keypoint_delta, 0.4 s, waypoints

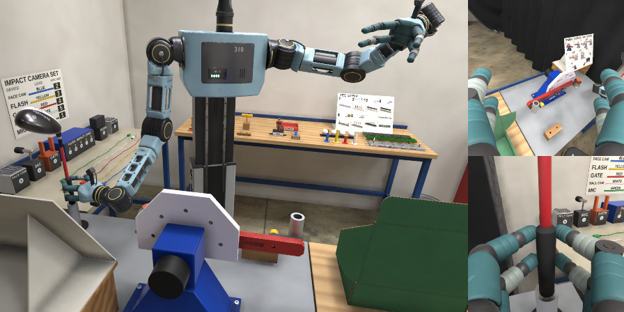R -554 533 929, -92 1 39, 39 0 92, 15, tips 18 -15 129, 19 15 130, -19 16 130, -19 -15 130. L 394 25 818, -73 30 -62, -68 -20 71, 112, tips 18 66 131, 19 -66 131, -19 -66 131, -19 66 131. Base. Camera 1513, 2 39 92, 100 -4 0

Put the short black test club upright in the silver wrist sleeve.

R507413500504498509492498483t500526485i500461473m500461474r500537475 L501501500500499500500499500t500500500i500500499m500499500r500500500 B500500500
